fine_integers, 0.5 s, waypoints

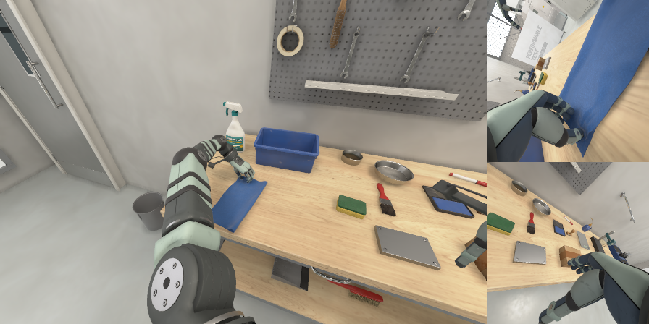R 529 55 267, 0 0 -100, 100 0 0, 81, tips 13 -10 103, 18 89 104, 3 90 105, -11 90 102. L 368 643 15, 23 3 -97, -50 86 -9, 26, tips 11 -19 105, 17 -58 105, 4 -57 105, -11 -58 103. Camera 90 79 583, 35 72 -60, 90 -43 0
52890,5462,26656,-22204,-22213,30,8060,1251,-1033,10330,1776,8897,10428,329,8962,10529,-1056,8989,10218,36752,64262,1471,-7725,28031,-407,2565,1085,-1916,10474,1737,-5787,10544,351,-5696,10536,-1069,-5782,10250

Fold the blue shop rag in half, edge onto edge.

52958,5635,26625,-22208,-22222,59,8060,1251,-1032,10330,1776,8897,10428,329,8961,10529,-1056,8988,10219,36611,64313,1426,-7788,28064,-490,3269,1485,-1216,10574,1740,-5774,10546,355,-5639,10493,-1070,-5789,10247
